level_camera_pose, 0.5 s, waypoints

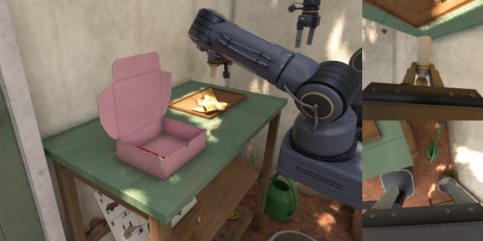R 556 170 1228, 0 100 0, 73 0 69, 110. L 157 263 1230, -17 45 88, -99 -9 -14, 27. Base. Camera 427, 0 41 91, 100 0 0
R639543557500600500573500569110 L539566557483545588401491486027 B500500500

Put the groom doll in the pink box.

L538562526498563578414460530021
